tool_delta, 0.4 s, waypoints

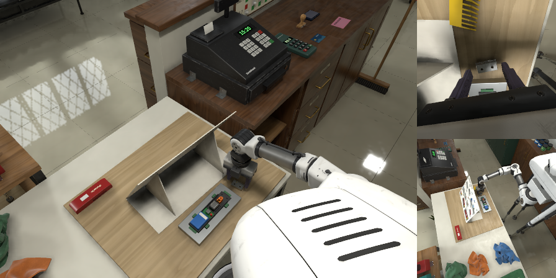R 108 953 626, 0 100 0, 86 0 -51, 62. Base. Camera 1004, 0 75 66, 100 0 0

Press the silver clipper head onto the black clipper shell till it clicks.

R499500503 B500500500
